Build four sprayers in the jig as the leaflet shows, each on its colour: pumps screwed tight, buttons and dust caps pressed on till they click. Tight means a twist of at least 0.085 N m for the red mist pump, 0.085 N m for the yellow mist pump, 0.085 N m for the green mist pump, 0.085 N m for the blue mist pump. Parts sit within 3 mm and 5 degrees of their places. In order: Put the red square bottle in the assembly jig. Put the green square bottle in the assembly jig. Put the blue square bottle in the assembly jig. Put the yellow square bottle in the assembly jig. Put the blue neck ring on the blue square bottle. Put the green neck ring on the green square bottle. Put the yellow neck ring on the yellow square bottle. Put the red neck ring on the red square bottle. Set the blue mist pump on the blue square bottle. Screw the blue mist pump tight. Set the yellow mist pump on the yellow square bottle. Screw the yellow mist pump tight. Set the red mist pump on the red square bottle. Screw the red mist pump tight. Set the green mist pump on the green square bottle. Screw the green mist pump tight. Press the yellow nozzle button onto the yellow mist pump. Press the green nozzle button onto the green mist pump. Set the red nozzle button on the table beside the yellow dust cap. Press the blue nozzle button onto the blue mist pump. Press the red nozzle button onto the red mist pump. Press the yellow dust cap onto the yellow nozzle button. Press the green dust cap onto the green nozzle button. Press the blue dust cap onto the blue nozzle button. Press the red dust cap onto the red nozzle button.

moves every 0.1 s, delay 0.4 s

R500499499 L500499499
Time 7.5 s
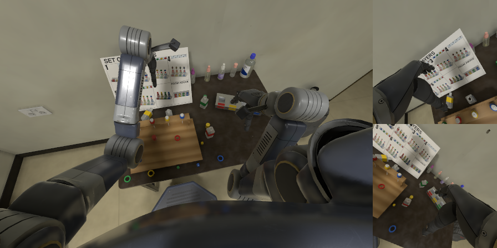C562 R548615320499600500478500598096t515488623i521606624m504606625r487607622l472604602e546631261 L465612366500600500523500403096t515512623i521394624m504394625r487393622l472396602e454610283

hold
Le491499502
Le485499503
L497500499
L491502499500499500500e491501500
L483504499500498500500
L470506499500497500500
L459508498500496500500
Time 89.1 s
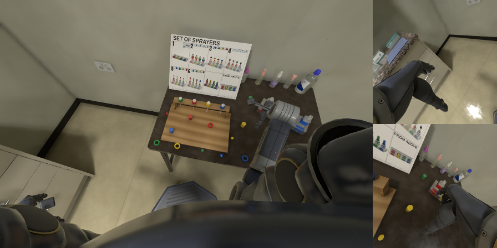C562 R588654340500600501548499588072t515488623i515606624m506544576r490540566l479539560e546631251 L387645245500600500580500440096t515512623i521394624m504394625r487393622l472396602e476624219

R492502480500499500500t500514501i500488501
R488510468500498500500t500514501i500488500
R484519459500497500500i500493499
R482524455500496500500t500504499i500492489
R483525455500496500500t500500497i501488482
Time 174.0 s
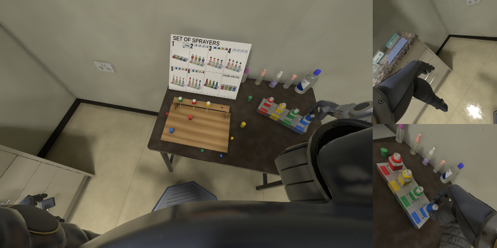C562 R654661346499600500521500598016t514532624i524562625m506563625r490542556l478542551e609600256 L387645245500600500580500440096t515512623i521394624m504394625r487393622l472396602e475624219

R499499499500518500500
R499499499500518500500
R499499499500518500500
R498499500500518500500
R499499500500518500500
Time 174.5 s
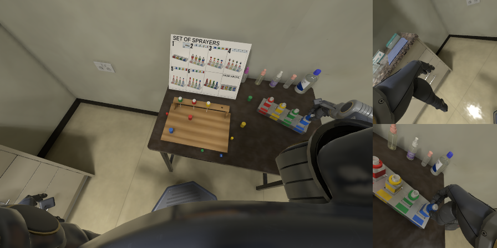C562 R654661346499600501552500586016t514532624i524562625m506563625r490542556l478542551e607602253 L387645245500600500580500440096t515512623i521394624m504394625r487393622l472396602e475624219

R499499500500518500500
R499499499500518500500
R499499499500518499500t505514496i499494498m500493497r500501499
R499499499500516499500t506516495i499493498m500491497
R499499499500512500500t508518494i499493498m499490496
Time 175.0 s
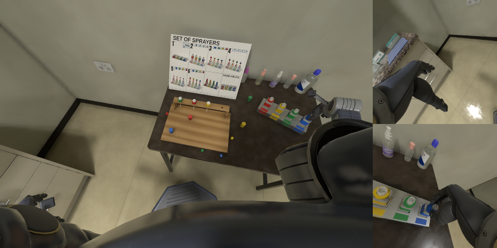C562 R654661346499600501578500563016t512532624i524562625m506563625r490542556l478542551e605605255 L387645245500600500580500440096t515512623i521394624m504394625r487393622l472396602e475624219

R499499499500500500500
Rt510518494
hold
hold
Ri498492497
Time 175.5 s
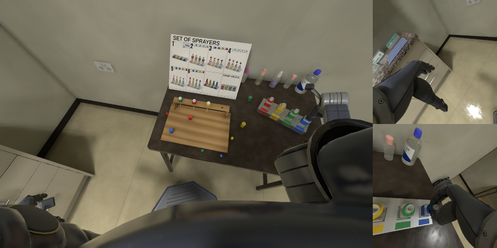C562 R654661346500600501589499546014t510533623i524561625m506564625r490543556l478542551e604606258 L387645245500600500580500440096t515512623i521394624m504394625r487393622l472396602e475624219

Rt509517495
Rt504508498i499496499m500496498
R500498499t500499500i500501500m500501500
Rt500498500i500502500m500502500
Rt501497500i500503500m500503500
Rt501497500i500504500m500504500
Rt502493500i500508500m500507500r500499502l500499502
